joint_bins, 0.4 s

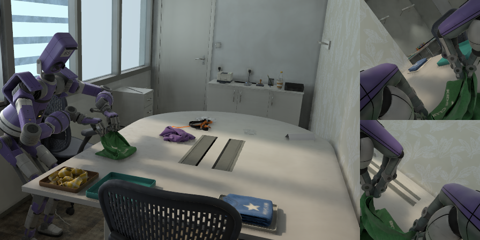R joints 78 41 -70 136 -4 -79 69, 499 -37 124, 48 12 -87, 84 20 50, 0, tips 14 39 125, 23 50 125, 4 51 125, -12 46 122. L joints 92 58 -77 129 18 -42 59, 516 70 124, 38 -25 -89, -74 50 -45, 0, tips 13 -40 124, 18 -50 125, 5 -49 125, -13 -47 121. Torso joints 332. Base. Camera 1519 -1871 782, -28 93 -26, 95 30 6

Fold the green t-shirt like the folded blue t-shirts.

147 129 143 117 161 138 115 0 128 128 128 128 128 128 128 128 128 128 128 128 141 121 137 119 141 121 126 0 128 128 128 128 128 128 128 128 128 128 128 128 128 128 128 128
